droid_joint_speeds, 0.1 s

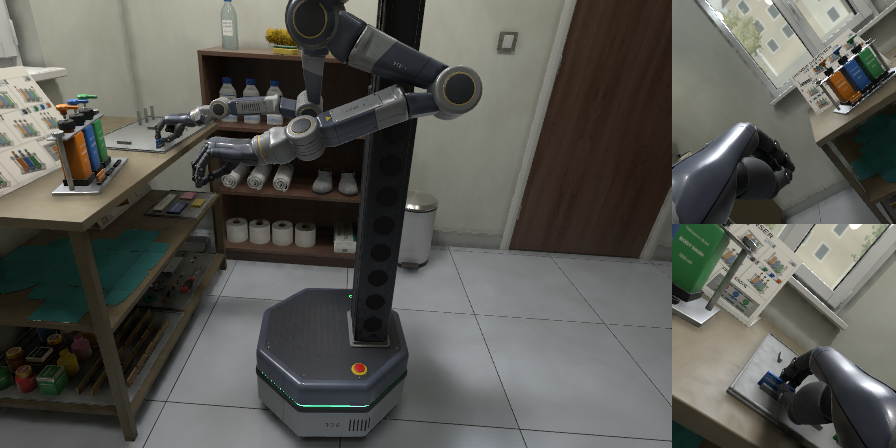R joints 71 26 -73 75 27 -18 -2, 602 -340 782, 48 -2 -88, 87 -5 48, 0, tips 19 57 116, 22 71 127, 4 69 126, -10 38 59, -22 37 54. L joints -14 -63 24 128 -41 8 61, 306 270 881, 58 -2 -82, -82 2 -58, 0, tips 14 -48 123, 21 -55 125, 4 -51 125, -13 -51 122, -28 -53 109. Torso joints 576. Base. Camera 74 1094 1199, -5 -89 -45, -100 3 5

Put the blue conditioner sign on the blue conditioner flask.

[0.00, -0.01, 0.05, 0.13, -0.05, -0.13, 0.02, 1.00, 0.000, 0.000, 0.000, 0.000, 0.000, 0.000, 0.000, 0.000, 0.000, 0.000, 0.000, 0.000, 0.000, 0.000, 0.000, 0.00, 0.00, 0.00, 0.00, 0.00, 0.00, 0.00, 1.00, 0.000, 0.000, 0.000, 0.000, 0.000, 0.000, 0.000, 0.000, 0.000, 0.000, 0.000, 0.000, 0.000, 0.000, 0.000, 0.000, 0.000, 0.000, 0.00]
